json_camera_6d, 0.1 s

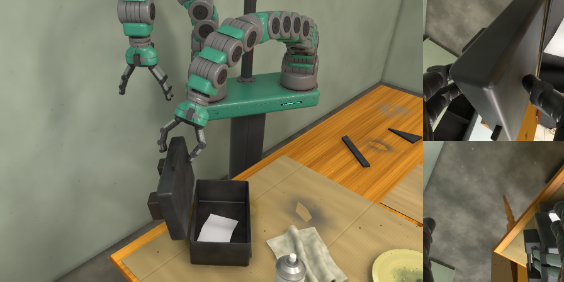R -198 -147 1144, 0 83 56, 98 10 -15, 126, tips 0 -75 146, 12 74 147, -12 74 147. L -96 32 1062, -37 92 15, 92 39 -8, 63, tips 0 41 146, 12 -39 147, -12 -40 147. Camera 841, 0 -83 -56
{"right": {"position": [-0.198, -0.147, 1.144], "rotation": [0.184, -0.547, 0.817, 0.983, 0.101, -0.154], "gripper": 0.126, "thumb": [0.000, -0.075, 0.146], "index": [0.012, 0.074, 0.147], "middle": [-0.012, 0.074, 0.147]}, "left": {"position": [-0.096, 0.032, 1.062], "rotation": [0.130, -0.106, 0.986, 0.919, 0.387, -0.079], "gripper": 0.063, "thumb": [0.000, 0.041, 0.146], "index": [0.012, -0.039, 0.147], "middle": [-0.012, -0.040, 0.147]}}

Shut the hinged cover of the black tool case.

{"right": {"position": [-0.198, -0.147, 1.144], "rotation": [0.184, -0.547, 0.817, 0.983, 0.101, -0.154], "gripper": 0.126, "thumb": [0.000, -0.075, 0.146], "index": [0.012, 0.074, 0.147], "middle": [-0.012, 0.074, 0.147]}, "left": {"position": [-0.093, 0.031, 1.061], "rotation": [0.119, -0.101, 0.988, 0.916, 0.394, -0.070], "gripper": 0.063, "thumb": [0.000, 0.041, 0.146], "index": [0.012, -0.039, 0.147], "middle": [-0.012, -0.040, 0.147]}}
